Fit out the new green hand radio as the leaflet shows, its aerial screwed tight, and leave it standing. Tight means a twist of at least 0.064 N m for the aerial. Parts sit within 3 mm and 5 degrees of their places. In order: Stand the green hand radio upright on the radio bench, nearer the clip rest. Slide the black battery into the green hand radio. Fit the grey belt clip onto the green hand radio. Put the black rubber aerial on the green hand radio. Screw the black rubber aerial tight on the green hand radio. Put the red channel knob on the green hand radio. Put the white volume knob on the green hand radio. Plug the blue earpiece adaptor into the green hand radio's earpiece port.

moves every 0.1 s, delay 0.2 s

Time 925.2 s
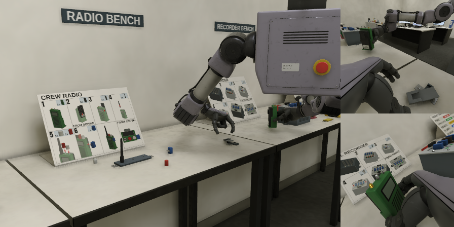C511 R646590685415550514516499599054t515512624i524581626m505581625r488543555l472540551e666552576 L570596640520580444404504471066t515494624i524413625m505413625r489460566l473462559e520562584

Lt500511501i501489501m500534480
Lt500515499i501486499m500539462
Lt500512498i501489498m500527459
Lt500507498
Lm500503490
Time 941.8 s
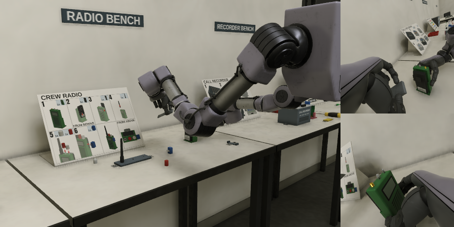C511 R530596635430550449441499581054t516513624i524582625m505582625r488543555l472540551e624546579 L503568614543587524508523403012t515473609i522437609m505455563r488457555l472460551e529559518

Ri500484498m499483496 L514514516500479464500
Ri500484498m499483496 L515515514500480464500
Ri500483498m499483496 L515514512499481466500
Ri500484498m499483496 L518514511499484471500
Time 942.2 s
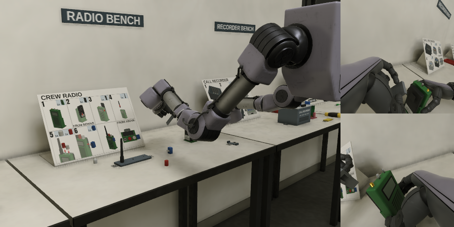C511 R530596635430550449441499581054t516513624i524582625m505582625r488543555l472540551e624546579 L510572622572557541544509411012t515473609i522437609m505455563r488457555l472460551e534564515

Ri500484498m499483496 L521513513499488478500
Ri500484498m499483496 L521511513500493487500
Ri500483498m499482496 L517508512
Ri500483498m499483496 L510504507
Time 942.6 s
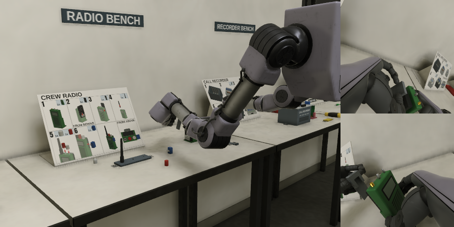C511 R530596635430550449441499581054t516513624i524582625m505582625r488543555l472540551e624546579 L518577628578529555560487421012t515473609i522437609m505455563r488457555l472460551e543569514

Ri500483498m499483496
Ri500484498m499483496 L501500500500500500500
Ri500484498m499483496
Rt501534492i500483498m499483496
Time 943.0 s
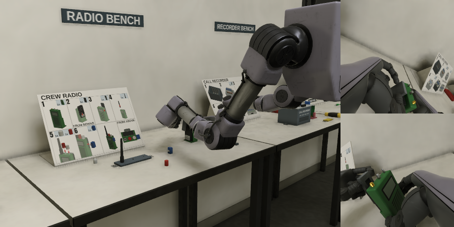C511 R530596635430550449441499581054t516513624i524582625m505582625r488543555l472540551e624546579 L521578630578527556561486422012t515473609i522437609m505455563r488457555l472460551e545569515

Ri500483498m499482496
Ri500484498m499483496
Ri500484498m499483496
Ri500484498m499483496
Ri500484498m499483496
Ri500484498m499483496
Ri500484498m499483496
Ri500484498m499483496
Ri500484498m499482496 Lt503491497i499509495
Ri500484498m499482496 L500500500500500499500
Ri500484498m499483496 L500501500501500498500
Ri500484498m499483496 L500501500501501498500
Ri500484498m499482496 L501501500501501498500
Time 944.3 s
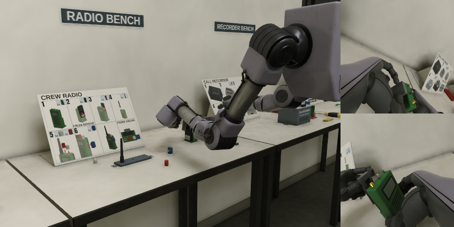C511 R530596636430550449441499581054t516513624i524582625m505582625r488543555l472540551e624546579 L521578630578526556561486422012t516473609i522437609m505455563r488457555l472460551e545569515

Ri500484498m499482496 L501500501
Ri500484498m499482496 L501501501501500498500
Ri500484498m499482496 L501500501501500498500
Ri500484498m499482496 L501501500501500498500
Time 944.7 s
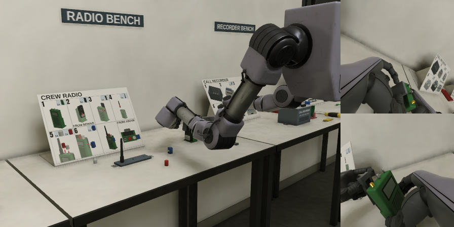C511 R530596636430550449441499581054t516513624i524582625m505582625r488543555l472540551e624546579 L522579630579523556560486421012t516473609i522437609m505455563r488457555l472460551e544569515

Ri500484498m499482496 L501501500501501498500
Ri500484498m499482496 L501501500501501497500
Rt501534492i500484498m499482496
Ri500484498m499482496 L501501500501500498500
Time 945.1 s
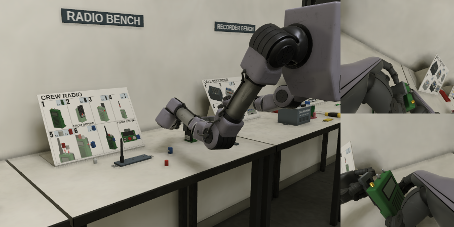C511 R530596636430550449441499581054t516513624i524582625m505582625r488543555l472540551e624546579 L522579630581520556559485421012t516473609i522437609m505455563r488457555l472460551e544569515

Ri500484498m499482496 L501501500501500498500
Ri500484498m499482496 L501501500501501498500
Ri500484498m499482496 L501502501501501498500
Ri500484498m499482496 L501503501
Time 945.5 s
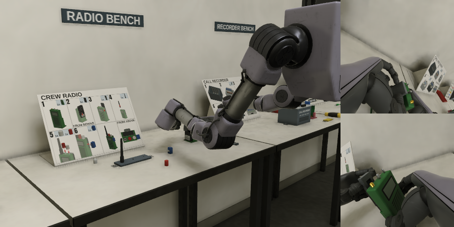C511 R530596636430550449441499581054t515513624i524582625m505582625r488543555l472540551e624546579 L522579631581517556558484420012t516473609i522437609m505455563r488457555l472460551e543569515

Ri500484498m499482495 L501505501
Ri500484498m499482495 L501505500
Ri500484498m499482496 L500506500
Ri500484498m499483496 L500508500
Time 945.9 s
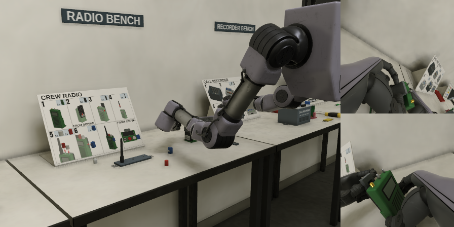C511 R530596636430550449441499581054t515513624i524582625m505582625r488543555l472540551e624546579 L523580631582515555557484420012t516473609i522437609m505455563r488457555l472460551e543568516

Ri500484498m499483496 L501508500
Ri500484498m499482496 L501507500
Ri500484498m499482496 L501507500
Ri500484498m499482495 L500506500
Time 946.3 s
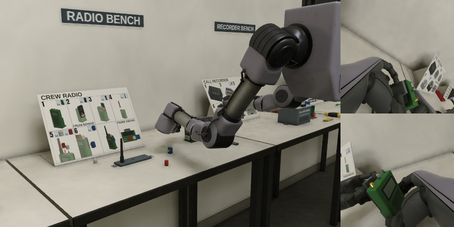C511 R530596636430550449441499581054t515513624i524582625m505582625r488543555l472540551e624546579 L523582631582515555557484420012t517473609i522437609m505455563r488457555l472460551e543568516

Ri500484498m499482495 L500506500
R500502499i500484498m499482495 L500506500
Ri500484498m499482496 L500506500
R500501499i500484498m499482496 Lt501490496
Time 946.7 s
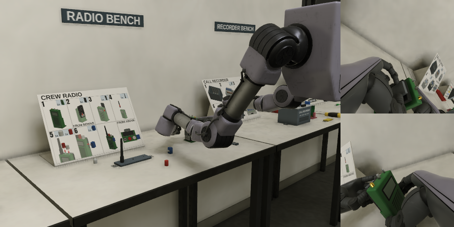C511 R530596636430550449441499581054t515513624i524582625m505582625r488543555l472540551e624546579 L523585631582515555557484419012t517473609i522437609m505455563r488457555l472460551e543568516

Ri500484498m499482496 L500500500
Ri500484498m499482495
Ri500484498m499482495
Ri500484498m499482495
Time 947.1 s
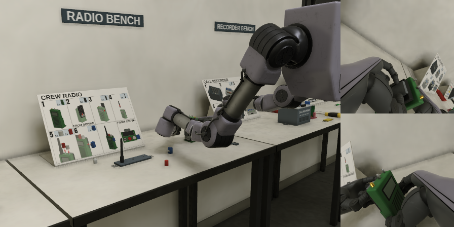C511 R530596636430550449441499581054t515513624i524582625m505582625r488543555l472540551e624546579 L523585631582515555557484420013t517474609i522437609m505455563r488457555l472460551e543568516

Ri500484498m499482495
Ri500484498m499482495
Ri500484498m499482495 L500500499t500492497i500506497
Ri500484498m499482495 Lt500497499i500502499
Ri500484499m499482496 Lt500501500i500499500
Ri500484499m499482496
Ri500484498m499482496 L499500499t500502500i500499500
Ri500483498m499482496 L494499495t500502500i500499500
Ri500483498m499482496 L488497490t500503500i500497500
Ri501484498m499482496 L481493478498505504500t500506500i501493500m500501505r500502504l500501503
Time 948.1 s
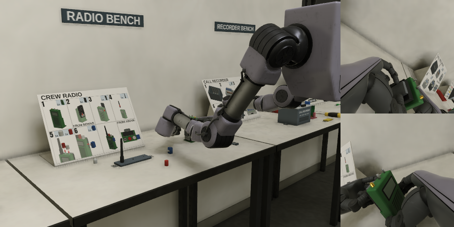C511 R530596636430550449441499581054t515513624i524582626m505582625r488543555l472540551e624546579 L522585630582515555557484420015t517475609i522436609m505455563r488457555l472460551e542568516

Ri501484498m499482496 L477488467496510510500t500507500i501491501m500500506r500501505l500501504
Ri501484498m499482495 L472485456496514516500t499504500m500500506r500501506l500501504
Ri501484498m499482495 L471485449496517520500m500500506r500501506l500501504
Ri501484498m499482495 L469486444498518523500m500501505l500501504
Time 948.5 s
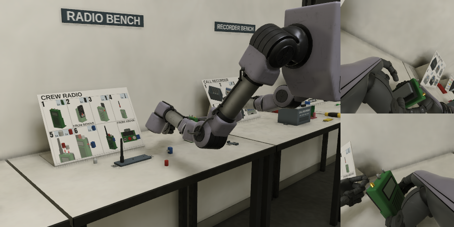C511 R530596636430550449441499581054t515513624i524582626m505582625r488543555l472540551e624546579 L513581618585527545550487414026t516482609i523427610m505456569r488458560l473461555e533566508

Ri501484498m499482495 L468487444500517524500i500499500r500501503l500501503
Ri501484498m499482496 L468489445501516525500m500500502
Ri501484498m499482496 L467490446502516526500r500500501l500500501
Ri501484498m499482496 L465490446502517528500r500500501
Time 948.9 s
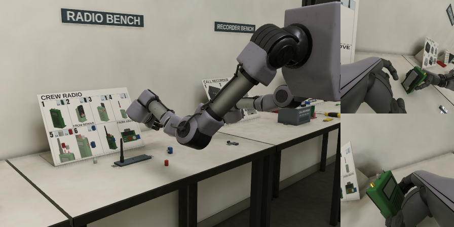C511 R530596636430550449441499581054t515513624i524582626m505582625r488543555l472540551e624546579 L500577595579556526531500405026t516482609i523426610m505457574r489460565l473462559e518561495

Ri501484498m499482495 L463491448502516528500
Ri501484498m499482495 L461493452501514528500
Ri501484498m499482495 L457494454500513530500
Ri501484498m499482495 L455496458499512530500
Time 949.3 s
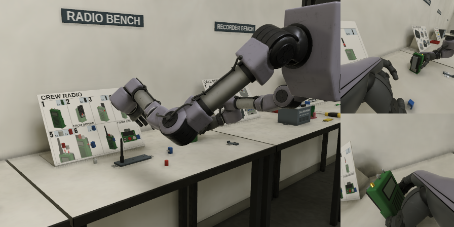C511 R530596636430550449441499581054t515513624i524582626m505582625r488543555l472540551e624546579 L483575573554583513508511401026t516482609i523425610m505456574r489460566l473462559e507551480

Ri501484498m499482495 L454497461498510530500
Ri501484498m499482495 L455498466497507527500
Ri501484498m499482496 L461499473496505523500
Ri501484498m499482495 L470500481496503517500
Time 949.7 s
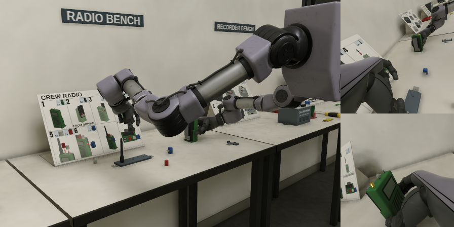C511 R530596636430550449441499581054t515513624i524582626m505582625r488543555l472540551e624546579 L463574557517598506490508401026t516482609i523425610m505456574r489460566l473462559e501541469

Ri501484498m499482495 L481500488498502511500
Ri501484498m499482495 L490500494499501506500
Ri501484498m499482495
Ri501484498m499482495 L500500500
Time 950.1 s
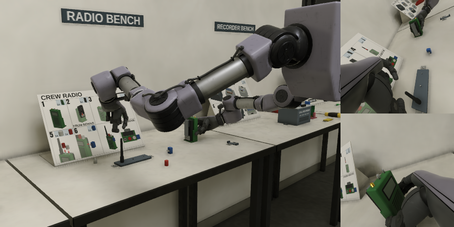C511 R530596636430550449441499581054t515513624i524582626m505582625r488543555l472540551e624546579 L453574551500600502485502401026t516482609i523425610m505456574r489460566l473462559e500538466

Ri501484498m499482495
Ri501484498m499482495
Ri501484498m499482495 Lt500501503i500497504m500500503
Ri501484498m499482495 Lt500508511i501488513m500496520
Ri501484498m499482495 Lt499519515i502477515m500481540
Ri501484498m499482495 Lt500526510i502475508m500451544
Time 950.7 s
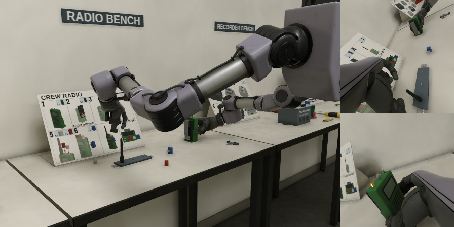C511 R530596636430550449441499581054t515513624i524582626m505582625r488543555l472540551e624546579 L453574551499600502485502401028t515483611i524423613m505457577r489460566l473462559e500538466

Ri501484498m499482495 Lt500520503i501486501m500443528
Ri501484498m499482495 Li501494499m500463509
Ri501484498m499482495 Lt500505499m500482500
Ri501484498m499482495 Lm500493499
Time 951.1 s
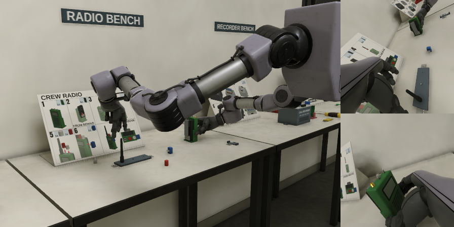C511 R530596636430550449441499581054t515513624i524582626m505582625r488543555l472540551e624546579 L453574551499600502485502401094t515509624i526396625m505404626r489460566l473462559e500538466

Ri501484498m499482495 Lt500501500
Ri501484498m499482495
Ri501484498m499482495 L501502499t500498501i500504501m500502500
Ri501484498m499482495 L506508499t500495501i499508501m500506500
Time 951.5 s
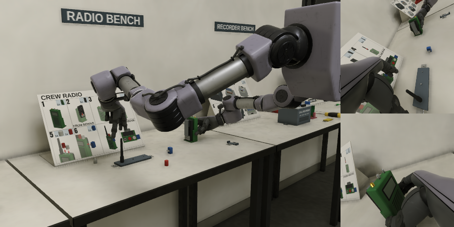C511 R530596636430550449441499581054t515513624i524582626m505582625r488543555l472540551e624546579 L453574551499600502485502401096t515512623i526394624m505394625r489460566l473462559e500538466

Ri501484498m499482495 L509516499500500501500t500492501i499510500m500509500
Ri501484498m499482495 L509523498t500490501i499510500m500510500
Ri501484498m499482495 L505525499t500490500i499510500m500511500
Ri501484498m499482495 L502522499t500490500i499510500m500511500
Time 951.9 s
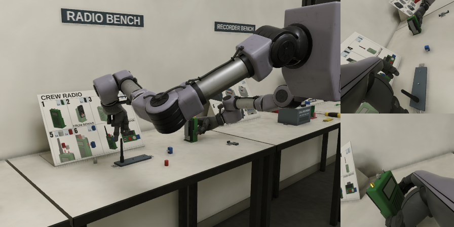C511 R530596636430550449441499581054t515513624i524582626m505582625r488543555l472540551e624546579 L456579551498600502485502401084t515504624i525406625m505403625r489460566l473462559e502540464

Ri501484498m499482495 L501518500t500489500i499510500m500511500
Ri501484498m499482495 L500510500t500489500i499510500m500510500
Ri501484498m499482495 Lt500489500i499510500m500510500
Rt502534492i501484498m499482495 Lt500490500i499511500m500511500
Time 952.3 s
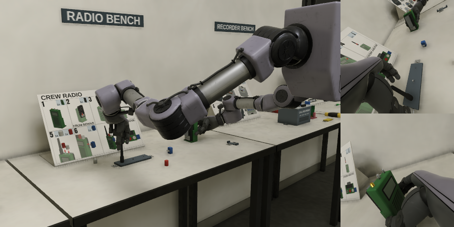C511 R530596636430550449441499581054t515513624i524582626m505582625r488543555l472540551e624546579 L456587551498600502485502401057t515490625i524419625m505417625r489460566l473462559e504544465

Ri501484498m499482495 Lt500490500i500505500m500511500
Ri501484498m499482495 Lt500491500i500505500m500505500
Ri501484498m499482495 Lt500497500i500503500m500504500
Ri501484498m499482495 Lt500497500
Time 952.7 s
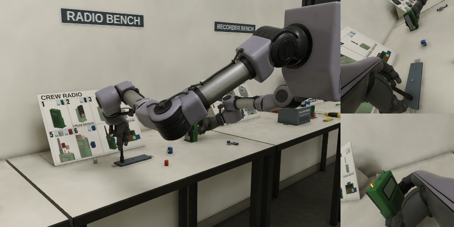C511 R530596636430550449441499581054t515513624i524582626m505582625r488543555l472540551e624546579 L456587551498600502485502401034t515478625i523429625m505429625r489460566l473462559e504544465

Ri501484498m499482495 Lt500497499i500502499m500503499r500500499
Ri501484498m499482495 Lt500498500i500502500m500502500r500501500
Ri501484498m499482495 Lt500496500i500504500m500504500r500501500
Ri501484498m499482495 Lm500504500r500500501
Ri501484498m499482495 Lt500496500i500505500m500505500r500499500
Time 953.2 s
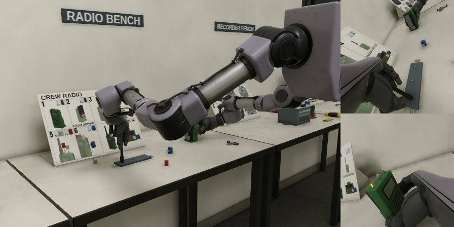C511 R530596636430550449441499581054t515513624i524582626m505582625r488543555l472540551e624546579 L456587551498600502485502401026t515474624i522433625m505433625r489461566l473462559e504544465

Ri501484498m499482495 Lt500496500i500504500m500504500
Ri501484498m499482495 Lt500496500i500505500m500504500
Ri501484498m499482495 Lt500496500i500505500m500505500
Ri501484498m499482495 Lt500496500i500505500
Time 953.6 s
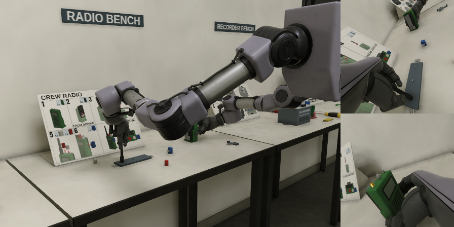C511 R530596636430550449441499581054t515513624i524582626m505582625r488543555l472540551e624546579 L456587551498600502485502401015t515469624i522439625m505439625r489460566l473462559e504544465

Ri501484498m499482495 Lt500496500i500505500m500505500
Ri501484498m499482495 Lt500496500i500505500m500505500
Ri501484498m499482495 Lt500496500i500505500m500505500
Ri501484498m499482495 Lt500499500i500502500m500501500
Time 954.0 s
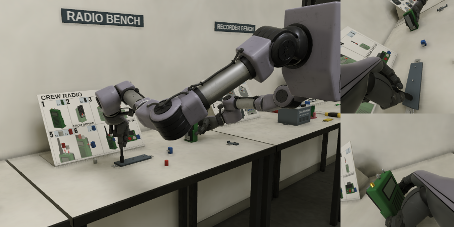C511 R530596636430550449441499581054t515513624i524582626m505582625r488543555l472540551e624546579 L456587551498600502485502401005t515464624i521445625m505445625r489460566l473462559e504544465

Ri501484498m499482495 Lt500493497i500503498m500502498r500500499l500500499
Ri501484498m499482495 Lt501487495i500504497m500505496r500500497l500500497
Ri501484498m499482495 Li500505498
Ri501484498m499482495 Lt501491497i500504499r500500497l500500498
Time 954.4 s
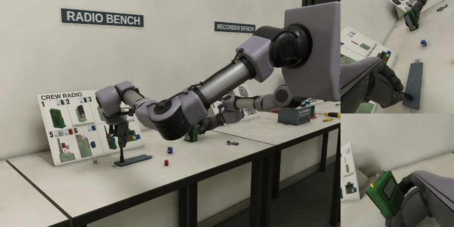C511 R530596636430550449441499581054t515513624i524582626m505582625r488543555l472540551e624546579 L456587551498600502485502401000t516462624i521447624m505445625r489460565l473462558e504544465

Ri501484498m499482495 Lr500500497l500500498
Ri501484498m499482495 Lt500491497l500500498
Ri501484498m499482495 Lr500500497l500500498
Ri501484498m499482495 L500500499
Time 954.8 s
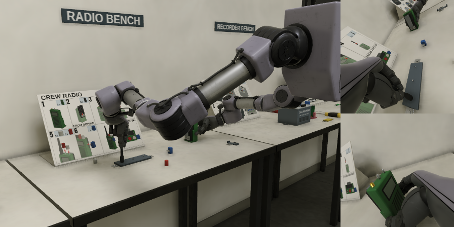C511 R530596636430550449441499581054t515513624i524582626m505582625r488543555l472540551e624546579 L456587551498600502485502401000t516461623i521448625m505445625r489460561l473462555e504544465

Ri501484498m499482495 L500497499r500499497l500499498
Ri501484498m499482495 L501489500
Ri501484498m499482495 L503479503
Ri501484498m499482495 L508469509500500499500r500499498l500499498
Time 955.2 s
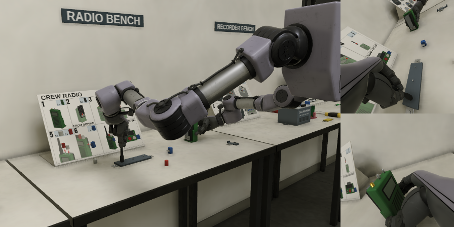C511 R530596636430550449441499581054t515513624i524582626m505582625r488543555l472540551e624546579 L457585551498600502485502401000t516461623i521448625m505445625r488459558l473461553e503543464

Ri501484498m499482495 L518466519501500497500
Ri501484498m499482495 L531473533502501496500
Ri501484498m499482495 L540480542502502495500
Ri501484498m499482495 L544482545502502496500r500499500l500499500
